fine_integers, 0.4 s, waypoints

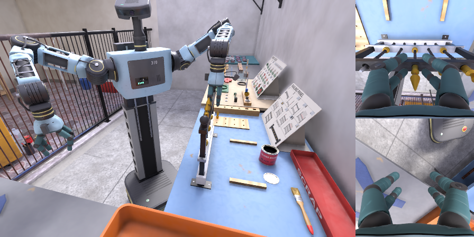R 272 -459 222, 0 0 -100, 18 98 0, 59, tips 19 -38 131, 19 37 131, -19 37 131, -19 -37 131. L 438 173 317, -2 -1 -100, 68 -73 0, 28, tips 18 22 131, 19 -22 131, -19 -23 131, -19 23 131. Base. Camera 970 -341 618, -76 45 -47, 53 85 -3
27205,-45881,22185,-2858,-31270,-69,5902,1857,-3777,13140,1857,3744,13128,-1857,3745,13128,-1857,-3746,13128,43824,17340,31701,29174,11482,-316,2819,1847,2220,13102,1857,-2219,13101,-1857,-2284,13086,-1857,2309,13094,0,0,0

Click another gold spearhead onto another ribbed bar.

27166,-45894,22171,-2858,-31276,-62,5922,1857,-3797,13141,1857,3780,13129,-1857,3780,13129,-1857,-3781,13130,43460,17824,37823,29174,11496,-282,2878,1846,2181,13076,1857,-2230,13111,-1857,-2300,13093,-1857,2310,13081,2,-1,-1
